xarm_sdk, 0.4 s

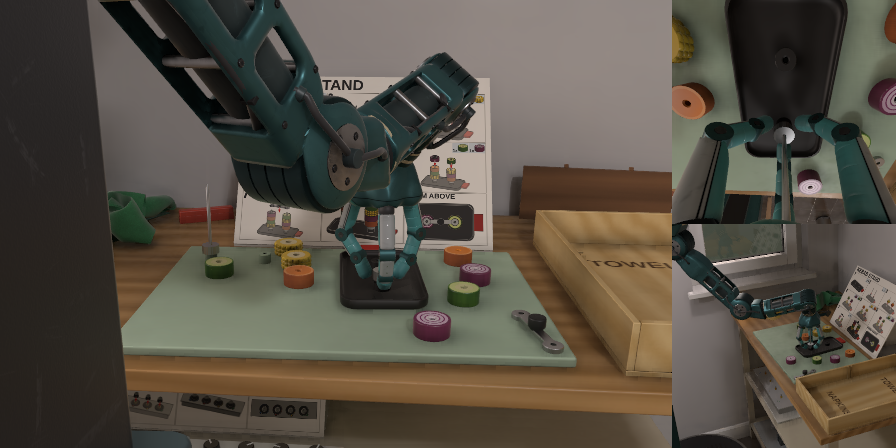R 529 -206 43, 1 -1 -100, -46 -89 1, 31, tips 0 -23 152, 21 12 152, -20 12 152. Camera -232 -166 331, 96 3 -28, 3 -100 0
arm.set_servo_cartesian([529.0, -205.7, 43.0, 179.6, -0.9, -27.2])
arm.set_gripper_position(176)
arm.move_thumb(0.0, -23.4, 152.0)
arm.move_index(20.7, 11.9, 152.5)
arm.move_middle(-20.4, 11.8, 152.2)

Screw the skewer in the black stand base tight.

arm.set_servo_cartesian([529.1, -205.7, 42.9, 179.5, -0.9, -27.3])
arm.set_gripper_position(98)
arm.move_thumb(0.0, -16.5, 152.0)
arm.move_index(13.1, 7.4, 152.6)
arm.move_middle(-14.1, 8.5, 152.3)
